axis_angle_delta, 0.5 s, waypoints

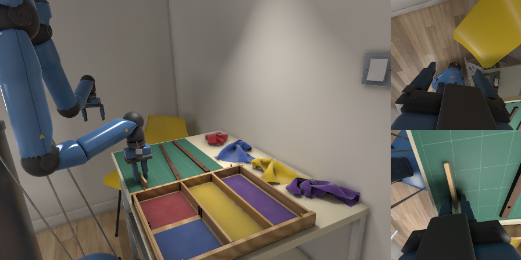R 350 -84 816, -1 0 -100, 100 6 0, 24. L 245 639 905, 0 1 -100, 92 -39 0, 94. Base. Camera 195 -1021 1286, 37 88 -31, 91 -41 -7

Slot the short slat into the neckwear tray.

right position: 0.0 0.0 0.0; rotation: 0.30 -0.95 0.00 0.5; gripper: 0.0
left position: 0.0 0.0 0.0
base: 0.0 0.0 0.0
